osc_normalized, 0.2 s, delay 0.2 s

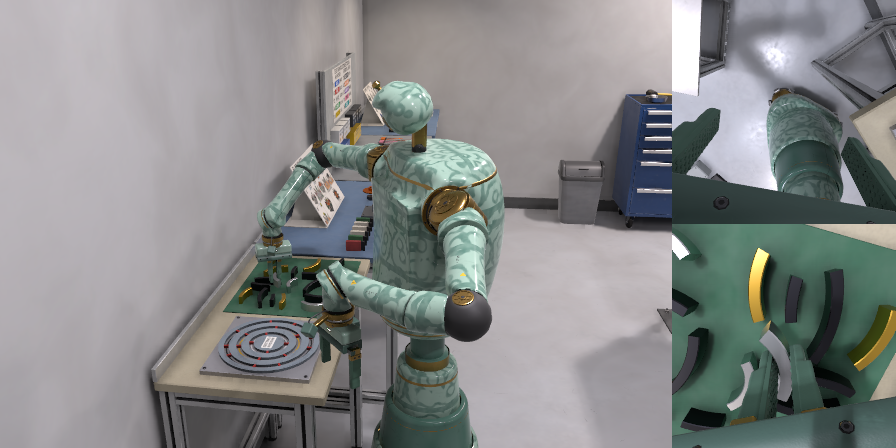R 361 -415 926, 1 -1 -100, 100 1 1, 13. L 337 296 1024, 0 0 -100, 27 -96 0, 110. Base. Camera 634 1437 1804, -24 -91 -35, -96 26 -3

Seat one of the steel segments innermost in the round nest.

[0.044, 0.273, 0.000, -0.004, 0.001, 0.389, 1.00, 0.000, 0.000, 0.000, 0.000, 0.000, 0.000, -1.00, 0.000, 0.000, 0.000]
